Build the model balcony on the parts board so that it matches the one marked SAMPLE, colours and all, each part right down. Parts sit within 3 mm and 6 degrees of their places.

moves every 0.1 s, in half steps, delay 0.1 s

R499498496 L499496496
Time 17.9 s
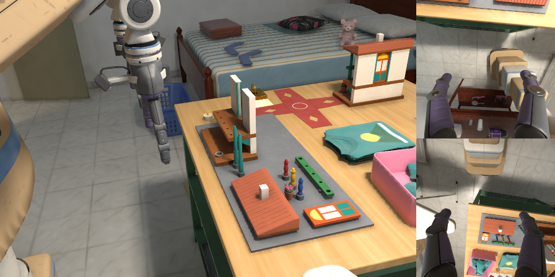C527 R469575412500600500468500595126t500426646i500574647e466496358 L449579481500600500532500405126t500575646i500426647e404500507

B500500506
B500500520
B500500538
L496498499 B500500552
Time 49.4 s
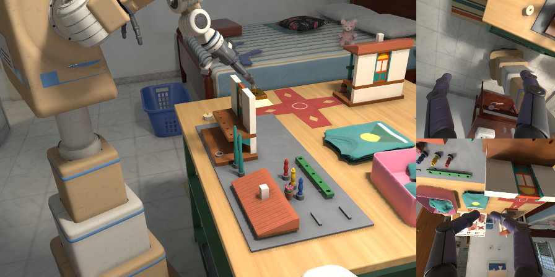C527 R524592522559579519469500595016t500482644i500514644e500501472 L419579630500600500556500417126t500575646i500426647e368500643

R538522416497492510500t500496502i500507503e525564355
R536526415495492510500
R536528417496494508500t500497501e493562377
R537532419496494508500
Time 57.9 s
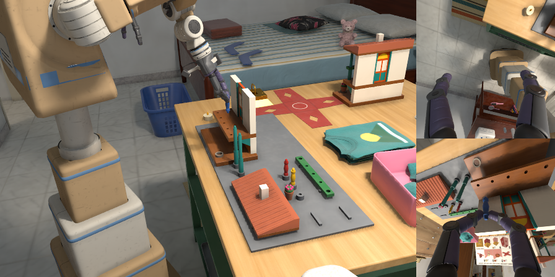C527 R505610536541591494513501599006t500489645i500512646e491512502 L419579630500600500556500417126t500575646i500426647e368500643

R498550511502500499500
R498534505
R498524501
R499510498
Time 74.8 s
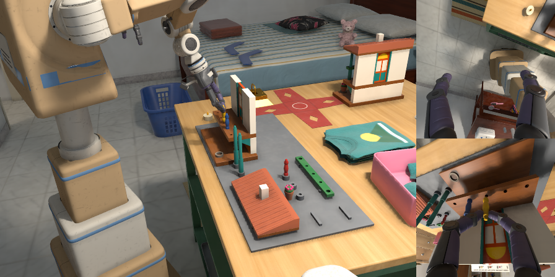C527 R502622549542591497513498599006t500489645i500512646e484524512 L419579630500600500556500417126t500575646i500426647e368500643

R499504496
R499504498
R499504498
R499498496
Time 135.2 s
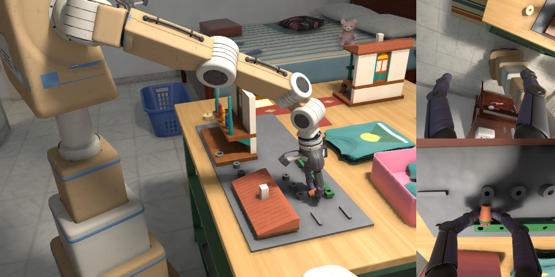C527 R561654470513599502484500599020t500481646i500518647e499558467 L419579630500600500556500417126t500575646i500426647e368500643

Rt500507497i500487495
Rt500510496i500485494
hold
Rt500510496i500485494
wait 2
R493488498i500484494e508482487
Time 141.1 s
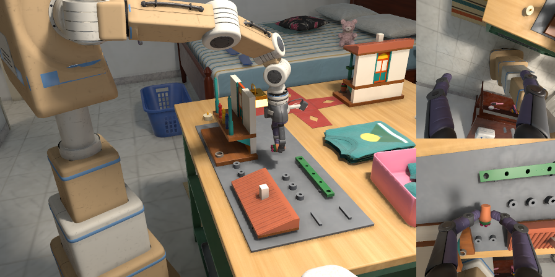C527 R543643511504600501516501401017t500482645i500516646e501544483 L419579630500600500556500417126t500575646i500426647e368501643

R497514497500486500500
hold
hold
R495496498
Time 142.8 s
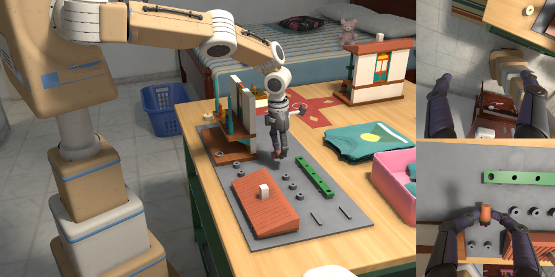C527 R544647511504600501522501402017t500482645i500516646e499547485 L419579630500600500556500417126t500575646i500426647e368501643

R497506497
R495506498
R495508498
R497508497
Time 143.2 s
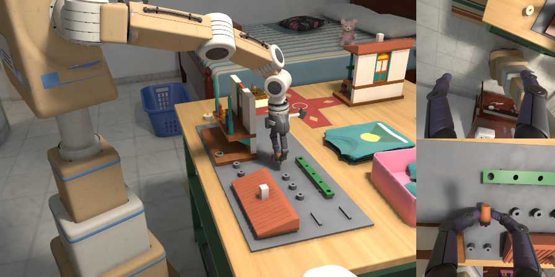C527 R544649511504600501522501402017t500482645i500516646e498549486 L419579630500600500556500417126t500575646i500426647e368501643

R497506497e483524519
R497504497
R494504496
R494502496
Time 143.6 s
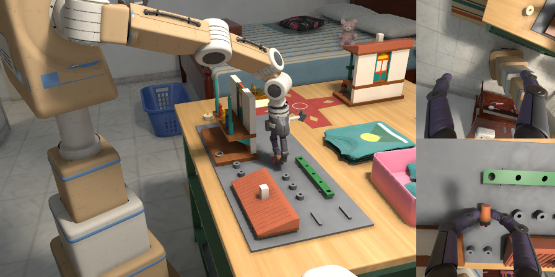C527 R544651511504600501522501402017t500482645i500516646e496553488 L419579630500600500556500417126t500575646i500426647e368500643

R494502496
R494502496
R495502498
R495502498
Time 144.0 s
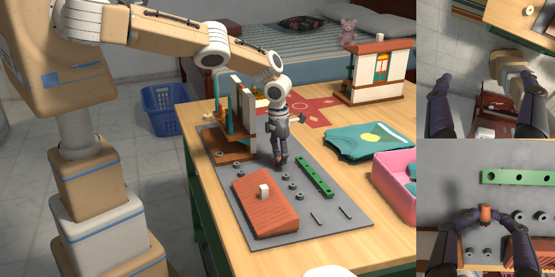C527 R544652510504600501522501402017t500482645i500516646e495554489 L419579630500600500556500417126t500575646i500426647e368500643

R494502496
R494502496
R495502498
R495500498
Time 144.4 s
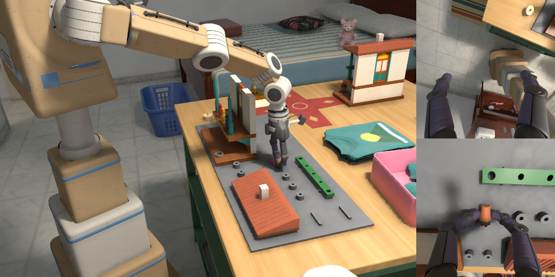C527 R544654511504600501522501402017t500482645i500516646e494556490 L419579630500600500556500417126t500575646i500426647e368500643

R492500496
R494494496
hold
hold
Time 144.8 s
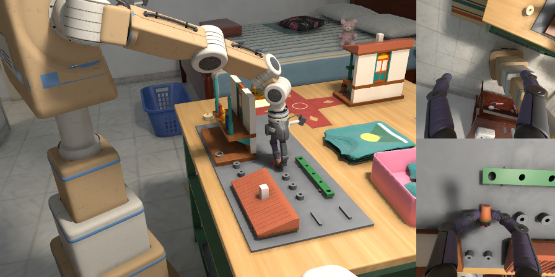C527 R544654511504600501522501402017t500482645i500516646e494556490 L419579630500600500556500417126t500575646i500426647e368501643

hold
hold
hold
R494496496t500506498i500492497
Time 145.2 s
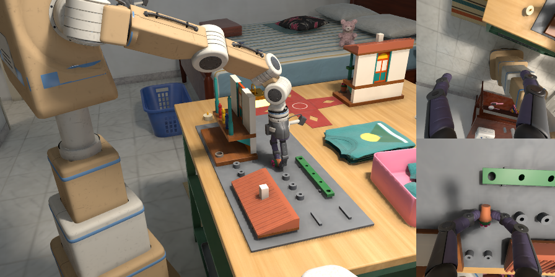C527 R544654511504600501522501402017t500482645i500516646e494556490 L419579630500600500556500417126t500575646i500426647e368500643

Rt500501500i500499500
Rt500498500i500502500
Rt500496500i500504500
Rt500492500i500509500
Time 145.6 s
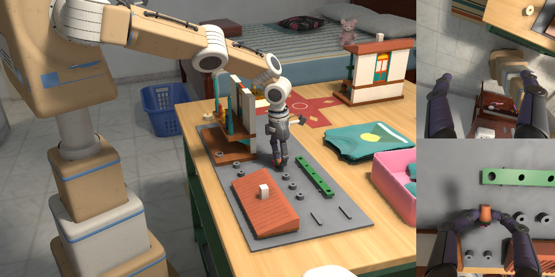C527 R544654511504600501522501402022t500480646i500518646e494556490 L419579630500600500556500417126t500575646i500426647e368500643

Rt500492500
Rt500496500
Ri500502500
hold
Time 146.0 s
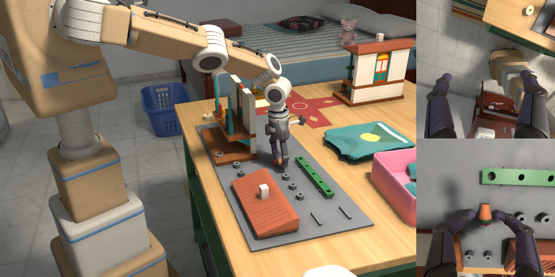C527 R544654511504600501522501402036t500473646i500526647e494556490 L419579630500600500556500417126t500575646i500426647e368500643

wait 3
R494498496499500498500
R492498494501500496500
R492496494503500490500
R492490496503500484500
R492490496503500480500
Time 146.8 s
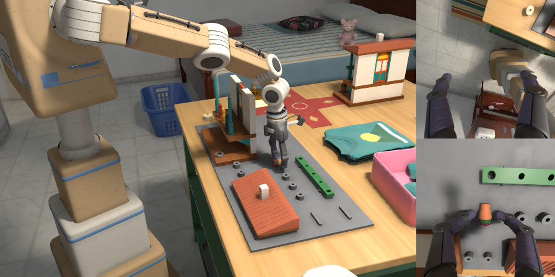C527 R544654510509600502522500402036t500473646i500526647e499552482 L419579630500600500556500417126t500575646i500426647e368501643

R492490496507500476500
R493494498508498474500
R494496500507498472500e506504451
R491498499506500470500
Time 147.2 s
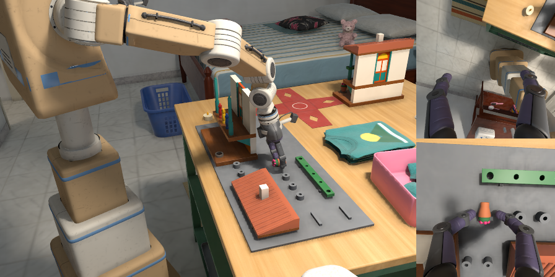C527 R543653510526596506522500402036t500473646i500526647e502550469 L419579630500600500556500417126t500575646i500426647e368501643

R493498498508500469500
R493500498508500468500
R492500496508500468500
R493500498506500470500
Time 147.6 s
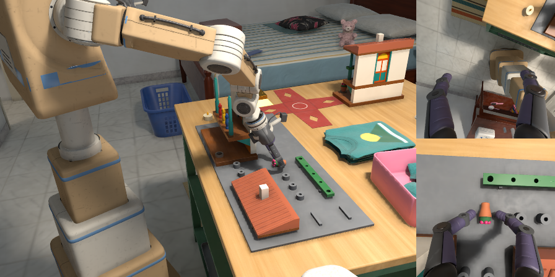C527 R543653510549586511522500402036t500473646i500526647e502552463 L419579630500600500556500417126t500575646i500426647e368501643

R493500498507500472500
R496498499506500475500
R495500498505500477500
R496500499506500481500
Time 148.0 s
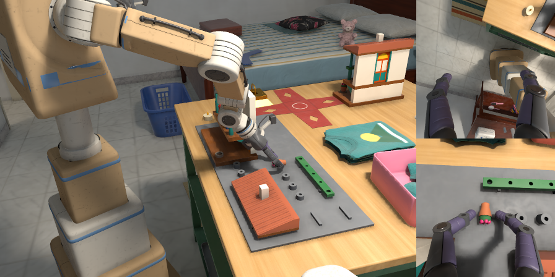C527 R542653510562577514522500402036t500473646i500526647e501555461 L419579630500600500556500417126t500575646i500426647e368501643

R497498497505500485500
R497498497503500490500
hold
hold
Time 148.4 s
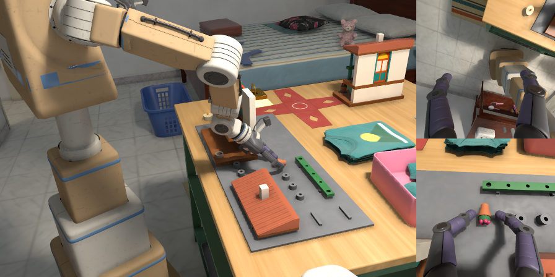C527 R542653510569571516521501402036t500473646i500526647e500556462 L419579630500600500556500417126t500575646i500426647e368501643

R500496500499500498500
hold
hold
hold
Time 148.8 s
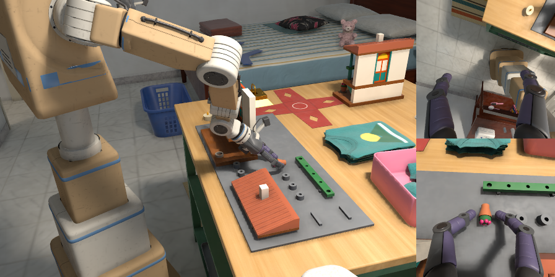C527 R542653510570570515521500402036t500473646i500526647e500556462 L419579630500600500556500417126t500575646i500426647e368501643

hold
hold
R500498500
hold
R500498500
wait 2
R499500498
R499502498
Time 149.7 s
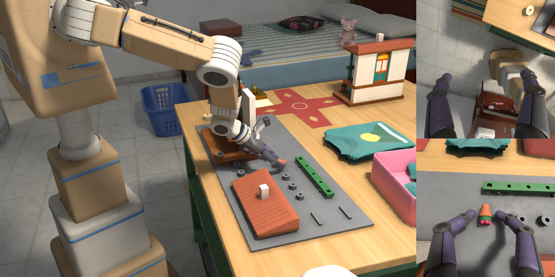C527 R542653510570570515521500402036t500473646i500526647e500557462 L419579630500600500556500417126t500575646i500426647e368501643

R502504499
R502502499
hold
R497498499
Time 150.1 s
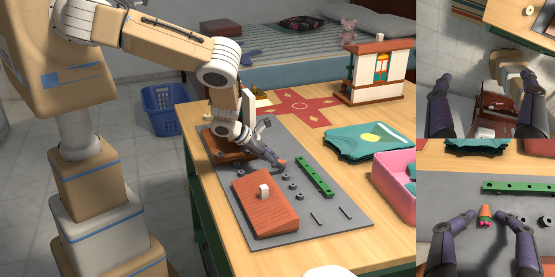C527 R543654510570570515521500402036t500473646i500526647e500557463 L419579630500600500556500417126t500575646i500426647e368501643

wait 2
Rt500504500i500495500
hold
Rt500504501i500495500
Rt500504501i500495500
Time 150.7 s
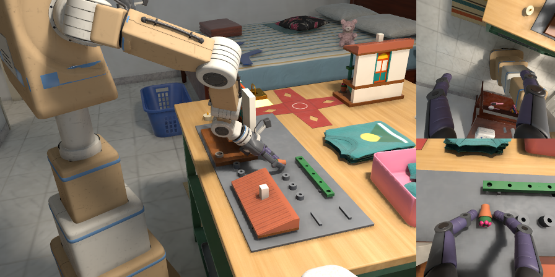C527 R543654510570570515521500402028t500477646i500522647e500557463 L419579630500600500556500417126t500575646i500426647e368501643

Rt500504500i500495500
Rt500506500i500495500
Rt500506500i500495500
Rt500503499i500496499
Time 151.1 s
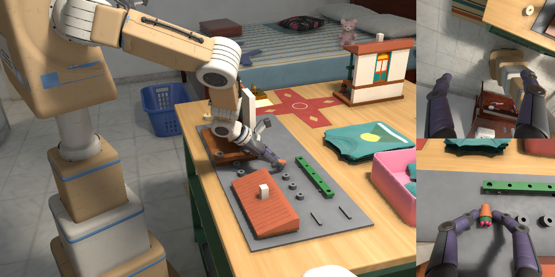C527 R543654510570570515521500402020t500482647i500518647e500557463 L419579630500600500556500417126t500575646i500426647e368501643

Rt500507497i500488495
Rt500511494i500481491
Rt500513494i500480491
Rt500514495
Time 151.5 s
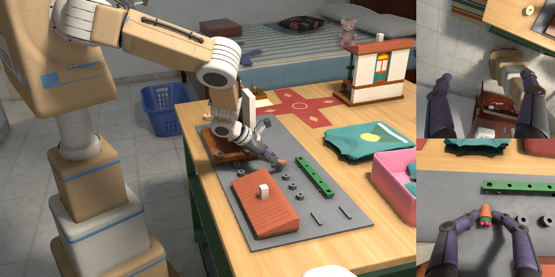C527 R543654510570570515521500402017t500482646i500516646e500557463 L419579630500600500556500417126t500575646i500426647e368501643

Rt500513495i500481493
hold
hold
R500492500
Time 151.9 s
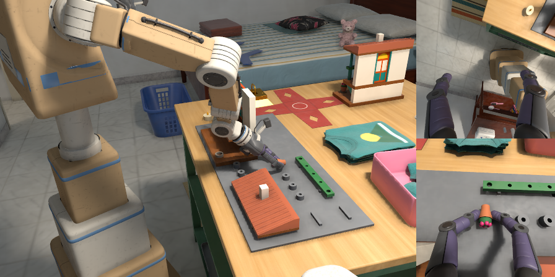C527 R543654510570570515521500402017t500482646i500516646e500557463 L419579630500600500556500417126t500575646i500426647e368501643

R500484500
R501474497
R501466496
R500460494504504501500
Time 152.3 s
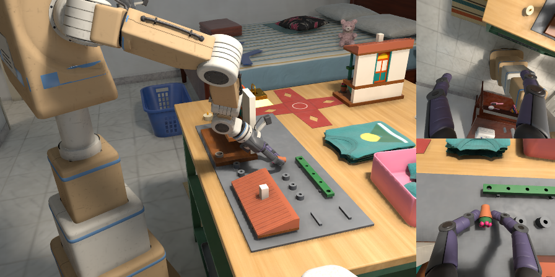C527 R543650510569570515522500402017t500482646i500516646e501555461 L419579630500600500556500417126t500575646i500426647e368501643

R502456493508508504500
R502456487512512504500
R502456482515516505500
R499458479517516505500
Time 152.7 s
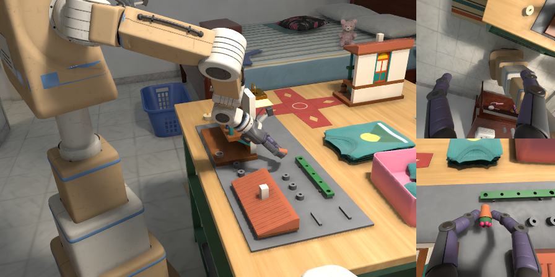C527 R544642508569571515513509401017t500482646i500516646e502550454 L419579630500600500556500417126t500575646i500426647e368501643

R496460478515516505500
R496460476517518505500
R496462478517520507500
R495466479520522508500
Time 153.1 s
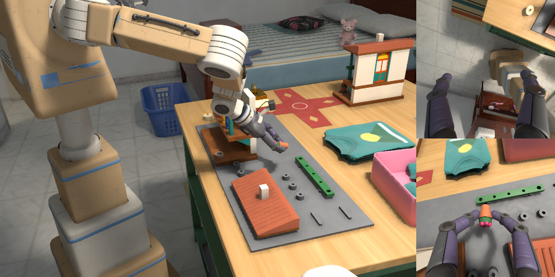C527 R543634503568572515500521402017t500482646i500516646e502547446 L419579630500600500556500417126t500575646i500426647e368501643

R493470479522524507500
R491478482522526507500
R492484488522526507500
R489488493522526507500
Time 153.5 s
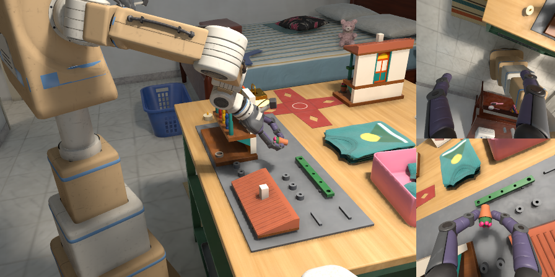C527 R542630500566574515480537409017t500482646i500516646e500546440 L419579630500600500556500417126t500575646i500426647e368501643

R488488491524528507500
R488488491524528507500
R488488491521526505500
R489488493521526505500
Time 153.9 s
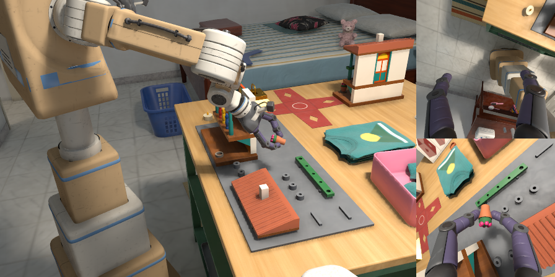C527 R540628498566574514463548420017t500482646i500516646e499547437 L419579630500600500556500417126t500575646i500426647e368501643

R489488493522526507500
R487490494522526507500
R487490494522526507500
R487490494522528507500
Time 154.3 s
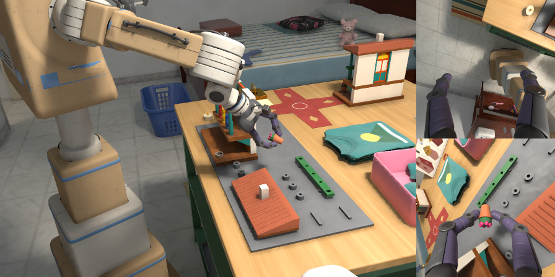C527 R537626497564575514445558439017t500482646i500516646e499547435 L419579630500600500556500417126t500575646i500426647e368501643

R487490492522528507500
R487492494522526507500
R487494494522526507500
R485494495522528507500
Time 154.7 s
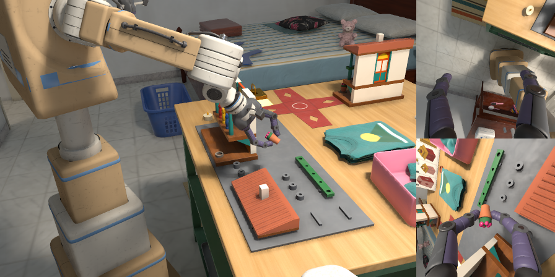C527 R535625496563577513434562458017t500482646i500516646e498548434 L419579630500600500556500417126t500575646i500426647e368501643

R485494495522528507500
R483496495522526507500
R483496493521526505500
R483496493521528505500
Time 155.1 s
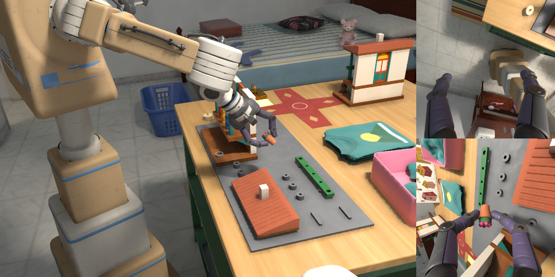C527 R532625495562578513425563482017t500482646i500516646e497549433 L419579630500600500556500417126t500575646i500426647e368501643

R485498495522528507500
R483498495522528507500
R482498496521528505500
R480502497521528505500
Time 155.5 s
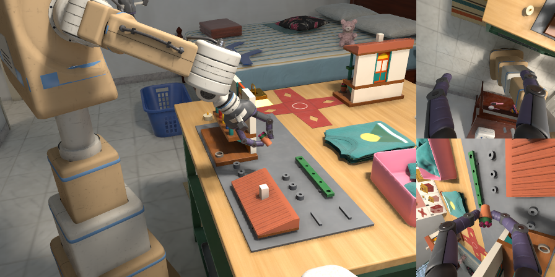C527 R529625494561578513421560507017t500482646i500516646e496550432 L419579630500600500556500417126t500575646i500426647e368501643

R480502498521528505500
R481502500519526506500
R479504501519528506500e504506511
R479506501521528505500
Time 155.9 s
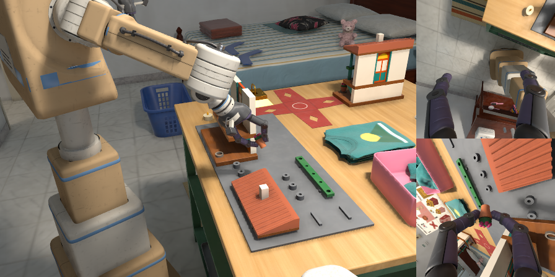C527 R525626494560579513422554532017t500482646i500516646e496552433 L419579630500600500556500417126t500575646i500426647e368500643

R479506501521528505500
R477508500520528508500
R478506504520528508500
R476506504521528505500
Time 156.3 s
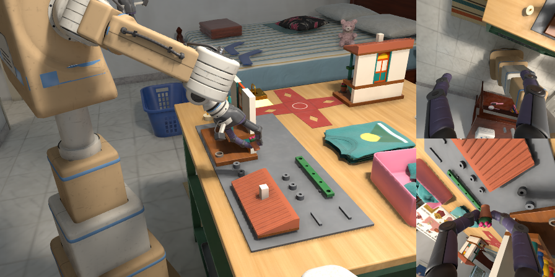C527 R521628495559580512428544554017t500482646i500516646e496555435 L419579630500600500556500417126t500575646i500426647e368500643

R477506506521528505500
R476508504521528505500
R476510504519528506500e501518521
R474510505520528508500e505512526
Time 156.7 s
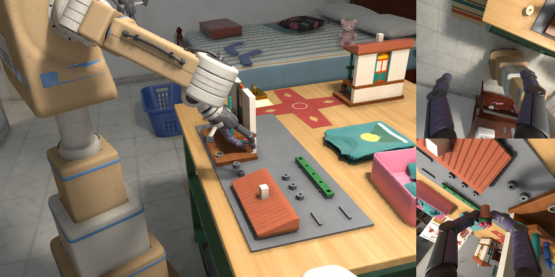C527 R516631496558581513440532573017t500482646i500516646e495558438 L419579630500600500556500417126t500575646i500426647e368500643

R473508507522528507500e510506535
R471508508519530506500e522490556
R469508513517528505500e538460597
R466510516514528504500e544428643
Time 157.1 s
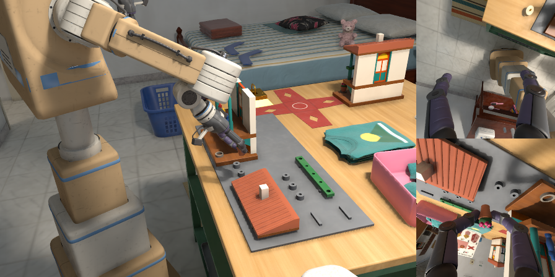C527 R510633498557581513454518587017t500483646i500516646e499556449 L419578630500600500556500417126t500575646i500426647e368500643

R472510512510528503500e529424666
R476506511509528501500e503440664
R473508514509528501500e479464650
R469508520509528501500e466482625
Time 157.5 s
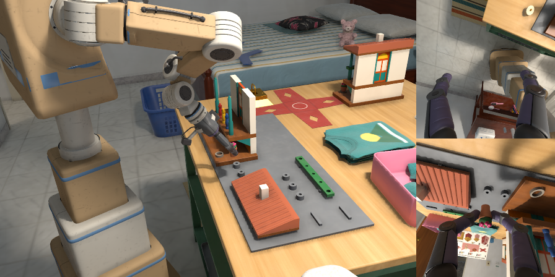C527 R505636501558581509471510595016t500483646i500516646e501544481 L419579630500600500556500417126t500575646i500426647e368501643

R468510524509530501500e460494603
R470510528511530500500
R475512530511528502500e468500558
R478512533509524501500e469496551
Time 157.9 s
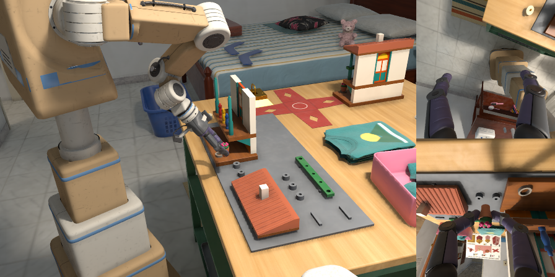C527 R499638507558581504491502600016t500483646i500516646e493544499 L419579630500600500556500417126t500575646i500426647e368501643

R481510536504516501500
R481508536501510502500e473498537
R483508531501508502500e473492537
R488506526
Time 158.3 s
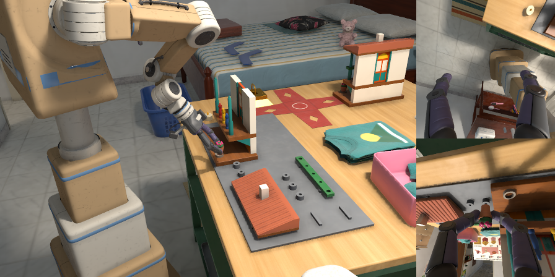C527 R496641516558581500501500600016t500483646i500516646e487544507 L419579630500600500556500417126t500575646i500426647e368501643

R490502520500504500500
R493500509
hold
R499498498
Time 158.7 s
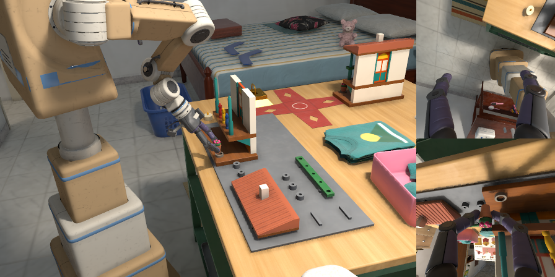C527 R495641518558581498502500600016t500483646i500516646e485544510 L419579630500600500556500417126t500575646i500426647e368501643

Re499494503
hold
hold
hold
R498498501502500499500
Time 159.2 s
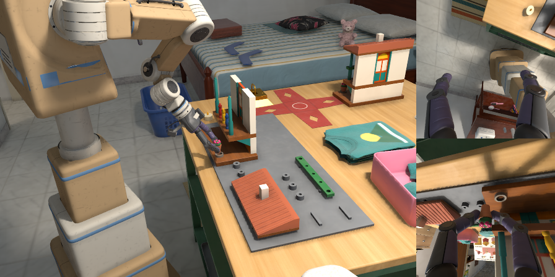C527 R495641518558581498502500600016t500483646i500516646e485543510 L419579630500600500556500417126t500575646i500426647e368500643

R498498505
R498500511502500499500
R499502515502500499500
R500502517504500499500
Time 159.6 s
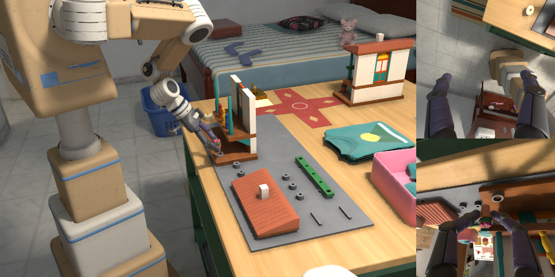C527 R495642521559581499502499600016t500483646i500516646e484544511 L419579630500600500556500417126t500575646i500426647e368500643

R502504518
R502508518504500499500
R502510516504500499500
R501512510
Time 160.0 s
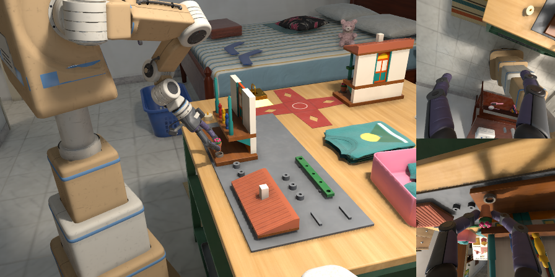C527 R495644525559580501503497600016t500483646i500516646e482545512 L419579630500600500556500417126t500575646i500426647e368500643

R502514506
R501512502
R500508500
Re506508492
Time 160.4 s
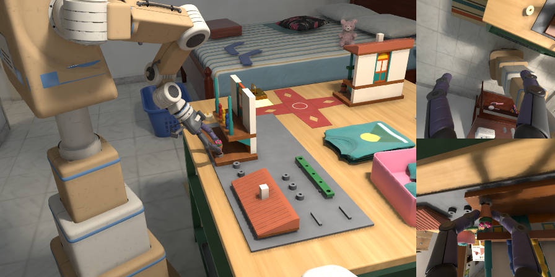C527 R496647526559580501502497600016t500483646i500516646e482547512 L419579630500600500556500417126t500575646i500426647e368500643

R499500498
hold
hold
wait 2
R501498496
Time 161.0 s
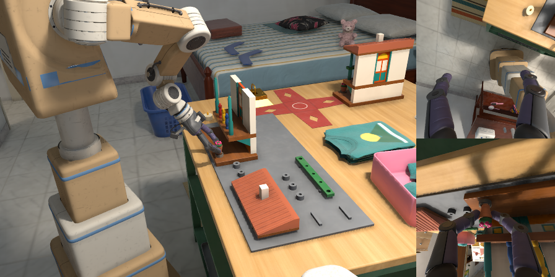C527 R496647526559580501502497600016t500483646i500516646e482548511 L419579630500600500556500417126t500575646i500426647e368500643

R501500496
R501502497
R501504497
R499504496
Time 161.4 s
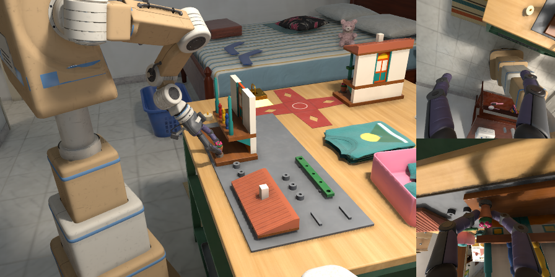C527 R496648526559580501502497600016t500483645i500515646e482549511 L419579630500600500556500417126t500575646i500426647e368500643

R499498498
R501496497
hold
R499496496
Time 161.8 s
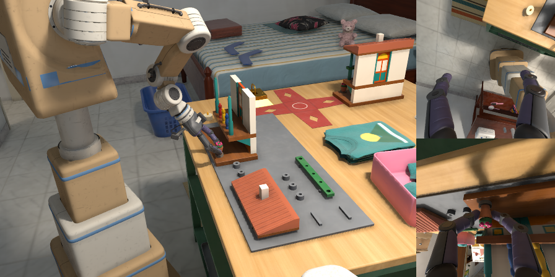C527 R496648526559580501502497600016t500483645i500516646e482549511 L419579630500600500556500417126t500575646i500426647e368500643

Rt500512496i500481492
hold
hold
hold
